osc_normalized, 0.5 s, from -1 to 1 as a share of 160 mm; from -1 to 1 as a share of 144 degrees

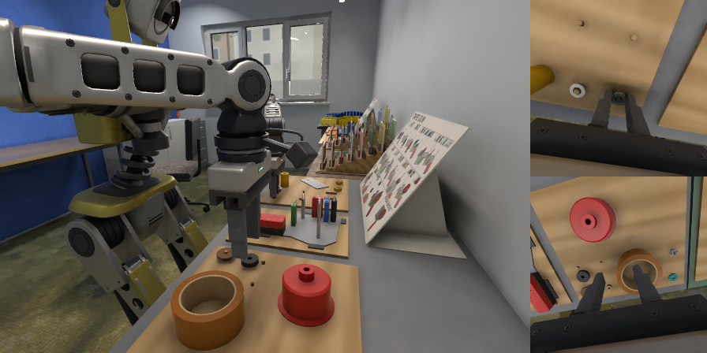R 410 -268 123, 0 0 -100, 1 -100 0, 44. L 321 191 20, 0 0 -100, 2 -100 0, 22. Base. Camera 542 -583 323, -29 91 -30, 95 30 -2

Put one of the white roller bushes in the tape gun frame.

[0.000, 0.000, 0.000, 0.000, 0.000, 0.000, 0.19, 0.016, -0.014, 0.107, 0.000, 0.000, 0.002, 1.00, 0.000, 0.000, 0.000]
